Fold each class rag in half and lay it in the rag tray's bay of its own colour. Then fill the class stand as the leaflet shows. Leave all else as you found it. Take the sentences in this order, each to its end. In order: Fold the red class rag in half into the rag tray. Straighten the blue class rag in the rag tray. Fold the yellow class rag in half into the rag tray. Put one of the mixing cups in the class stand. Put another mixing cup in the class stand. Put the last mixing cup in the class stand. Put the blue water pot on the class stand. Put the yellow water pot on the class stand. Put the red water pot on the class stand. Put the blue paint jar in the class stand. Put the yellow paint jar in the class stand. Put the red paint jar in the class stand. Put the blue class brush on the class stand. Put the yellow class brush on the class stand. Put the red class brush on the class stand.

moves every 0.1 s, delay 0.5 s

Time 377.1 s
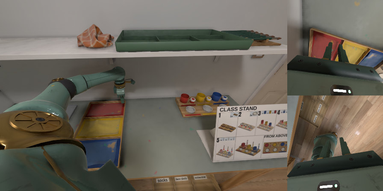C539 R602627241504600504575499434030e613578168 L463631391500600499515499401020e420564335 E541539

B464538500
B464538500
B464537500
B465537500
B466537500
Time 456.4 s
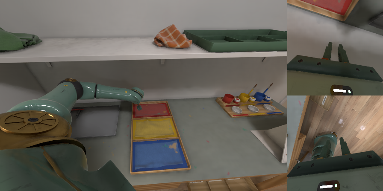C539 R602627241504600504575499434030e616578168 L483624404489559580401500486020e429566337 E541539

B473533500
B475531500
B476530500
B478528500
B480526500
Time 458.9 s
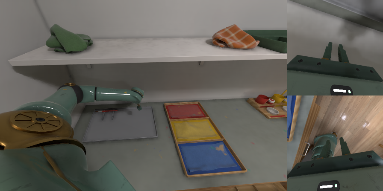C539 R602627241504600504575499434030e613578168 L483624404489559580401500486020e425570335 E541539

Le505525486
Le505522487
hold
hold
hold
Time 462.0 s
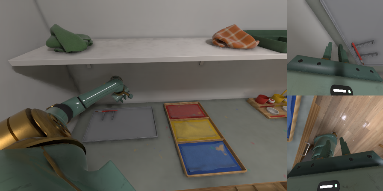C539 R602627241504600504575499434030e613578168 L462633398504592539434531432020e415585321 E541539

L486505496491491490500
L487505496491491490500
L488506496492491490500
L488506496493492491500e499505496
L487506495492492491500e500505496
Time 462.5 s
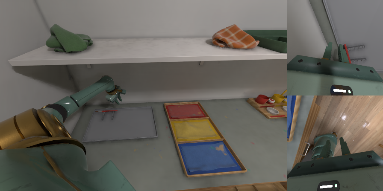C539 R602627241504600504575499434030e613578168 L454637395519595523456530415020e410584318 E541539

L486506495492491490500
L485507496491491490500
L483508495491491489500
L483508496491490489500
L483509496491491490500
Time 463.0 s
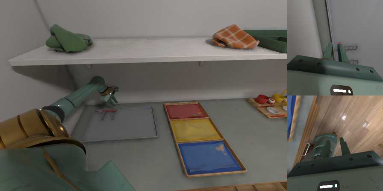C539 R602626241504600504575499434030e613578168 L448640393532594514474523406020e409584316 E541539

L485508496492492491500
L488507496494493492500
L491504497496495494500
L494503498497497497500
L497501499498498499500
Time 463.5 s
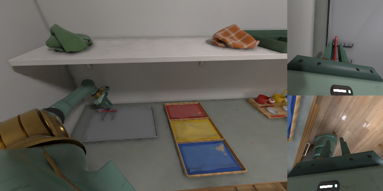C539 R602627241504600504575499434030e613578168 L439644391549587506495510401020e409586316 E541539

L499500500
hold
hold
L500504500
L500509500
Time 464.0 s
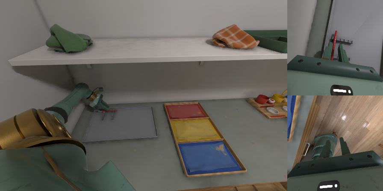C539 R602627241504600504575499434030e613578168 L434647389558581504506500400020e411586317 E541539

L500513500
L500513501
L499512500
L500510500
L500507500
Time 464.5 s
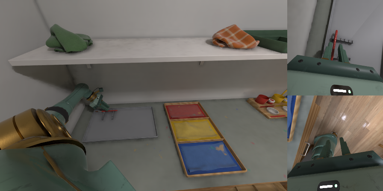C539 R602627241504600504575499434030e613578169 L434648390558581503506500400020e412586318 E541539

L500504500
L499502500
hold
hold
L500500500500500500480
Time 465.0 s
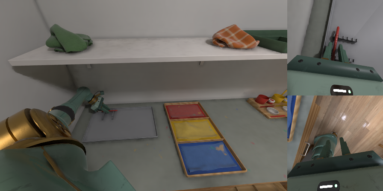C539 R602627241504600504575499434030e613578168 L434655390558581503506500400020e416587320 E541539

hold
hold
hold
hold
hold
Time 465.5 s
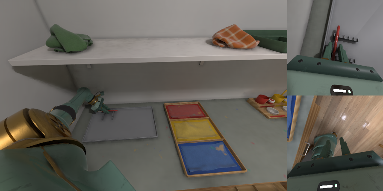C539 R602627241504600504575499434030e613578169 L434656390558581504506500400009e417587321 E541539

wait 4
L501497500
L501494500
L501490500
L502488500
L502487500
L503486500
L507487500501501501500
L510487501502503503500
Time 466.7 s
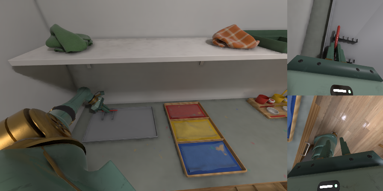C539 R602627241504600504575499434030e613578168 L434655390558581503506500400008e417587320 E541539

L515487503504505505500
L519487505506506506500
L522487505507508508500
L524487505508509510500
L524488506509509511500
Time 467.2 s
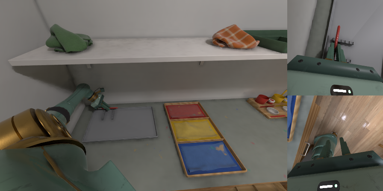C539 R602627241504600504575499434030e613578168 L436648390557582504505501400008e412587318 E541539

L524488507509510511500
L522489506509510510500
L520490505509509509500
L517491505508508509500
L515492505508508509500
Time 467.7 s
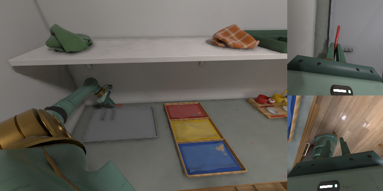C539 R602627241504600504575499434030e613578169 L447641393546589507492512401008e411585317 E541539

L515492504508508510500
L514492504508508510500
L514492505508509510500
L515492506509510510500
L515492506509510511500
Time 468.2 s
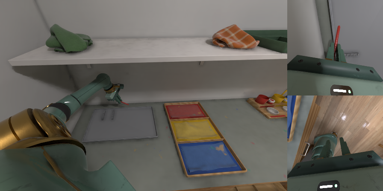C539 R602627241504600504575499434030e613578169 L459635396528594516470525408008e414584322 E541539

L514492505509509511500
L514491505509509511500
L514491505510510511500
L514492505510510511500
L514493505509510512500
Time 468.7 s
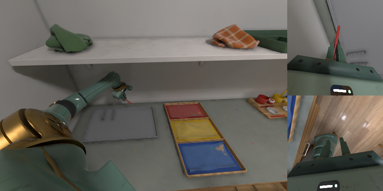C539 R602627241504600504575499434030e613578168 L467631399514595528449531420008e419584325 E541539

L514492505509510512500
L514492505509510511500
L514493504509509511500
L513492505509509511500
L512493504509509510500
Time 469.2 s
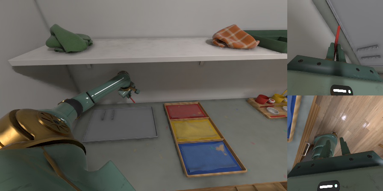C539 R602627241504600504575499434030e613578169 L475627402500590543429530436008e425585328 E541539

L512493504509509510500
L511493504508509510500
L511493504508508509500
L511494503507508508500
L510494503506507508500
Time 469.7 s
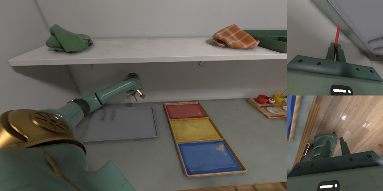C539 R602627241504600504575499434030e613578169 L482623405490581558413522455008e431586329 E541539

L508495503506506507500
L507496503506506506500
L507496502505506506500
L506496502504505505500
L505497501504504504500
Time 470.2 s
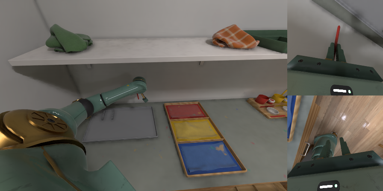C539 R602627241504600504575499434030e613578168 L488620407487570570405512471008e434586330 E541539

L504497501503503503500
L502498501502502502500
L501499500501501502500
hold
L500499500
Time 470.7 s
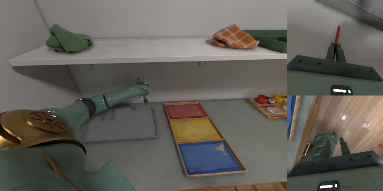C539 R602627241504600504575499434030e613578168 L492617408487562578402503482008e436586331 E541539

L500499500
hold
hold
B501499500
B503496500
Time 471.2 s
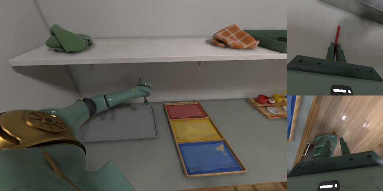C539 R602627241504600504575499434030e613578168 L493617409487559580401499485008e436586331 E541539

B505493500
B507491500
B510488500
B512485500
B514483501
B516481501
B517478500
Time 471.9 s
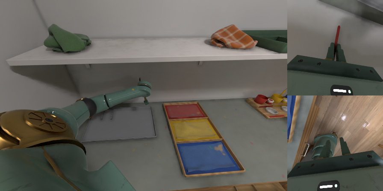C539 R602627241504600504575499434030e613578169 L494617409487559580401499485008e436586331 E541539

B519476500
B521474501
B523471501
B525469500
B526468500
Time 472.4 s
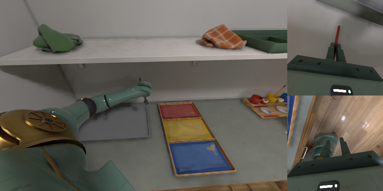C539 R602627241504600504575499434030e612578169 L494617409487559580401499485008e435586331 E541539

B527467501
B528465501
B528464500
B529463500
B531462501
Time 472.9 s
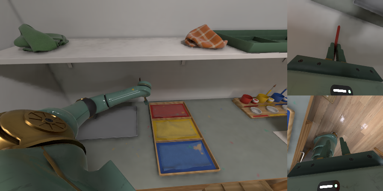C539 R602627241504600504575499434030e611578169 L494617409487559580401499485008e434586331 E541539

B531461501
B531461501
B531461501
B532461500
B532461500
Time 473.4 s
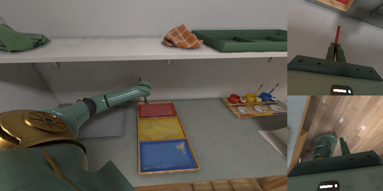C539 R602627242504600504575499434030e611578169 L494617409487559580401499485008e434586331 E541539

B531461501
B530462501
B530463501
B529463501
B528464500
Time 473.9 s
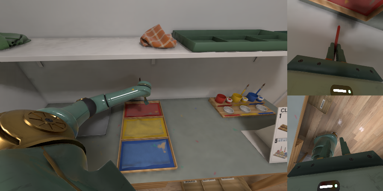C539 R602627241504600504575499434030e613578168 L494617409487559580401499485008e436586331 E541539

B527466500
B526468501
B525469501
B523471500
B522473500
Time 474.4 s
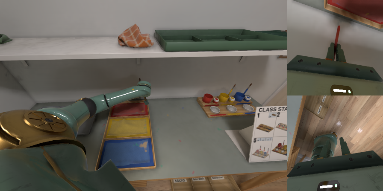C539 R602627241504600504575499434030e611578168 L494617409487559580401499485008e434586331 E541539

B520475501
B518477501
B517480500
B515482500
B512484500
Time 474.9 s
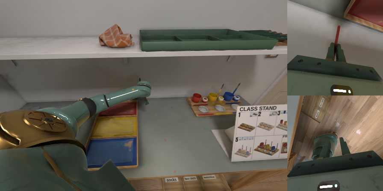C539 R602627241504600504575499434030e611578169 L493617409487559580401499485008e434586331 E541539

B510487500
B508490500
B506493500
B504495500
hold
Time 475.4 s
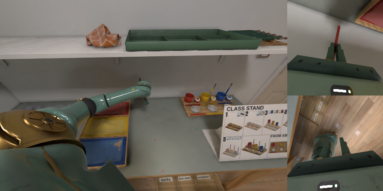C539 R602627241504600504575499434030e612578168 L493617409487559580401499485008e435586331 E541539

B502498500
B504497500
B506494500
B509491500
B512488500
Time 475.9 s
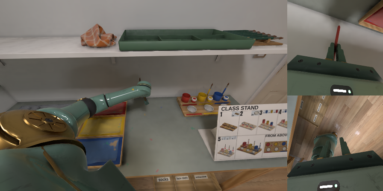C539 R602627241504600504575499434030e613578168 L494617409487559580401499485008e436586331 E541539

B514486500
B516483500
B519481500
B522479500
B523477500
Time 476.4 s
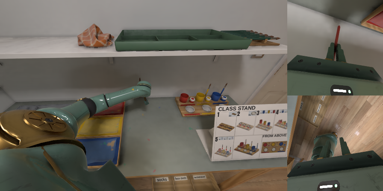C539 R602627241504600504575499434030e613578168 L494617409487559580401499485008e435586331 E541539

B525475501
B527473501
B528472500
B529471500
B530470500
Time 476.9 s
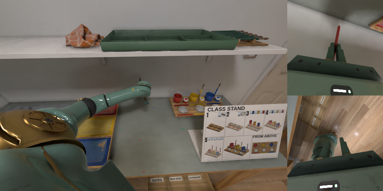C539 R602627241504600504575499434030e612578168 L494617409487559580401499485008e435586331 E541539

B530470500
B530469500
B531469500
B530470500
B530470500
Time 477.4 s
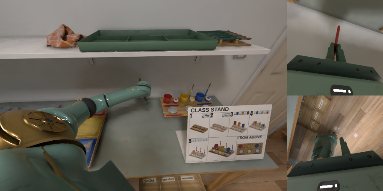C539 R602627241504600504575499434030e611578168 L494617409487559580401499485008e434586331 E541539

B529471500
B528472500
B527473500
B525475500
B523476500
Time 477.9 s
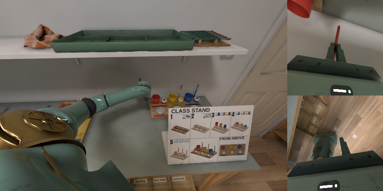C539 R602627241504600504575499434030e613578168 L494617409487559580401499485008e436586331 E541539

B522478500
B520481500
B517483500
B515485500
B512488500
